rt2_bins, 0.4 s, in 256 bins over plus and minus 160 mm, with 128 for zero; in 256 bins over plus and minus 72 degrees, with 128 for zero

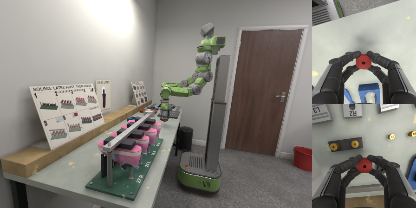R 549 -351 861, 0 0 -100, 9 100 0, 10, tips 20 -11 145, 18 15 146, -18 17 146, -18 -14 146. L 368 448 859, 0 0 -100, 26 97 0, 12, tips 19 13 145, 18 -15 146, -18 -16 145, -18 14 146. Base. Camera 146 1632 1219, 24 -95 -18, -97 -26 5

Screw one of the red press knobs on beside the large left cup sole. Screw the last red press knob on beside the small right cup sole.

0 115 149 164 127 128 181 255 127 133 125 128 122 124 128 122 124 128 133 123 140 100 156 129 128 184 255 128 128 128 128 128 128 128 128 128 128 128 128 128 128 128
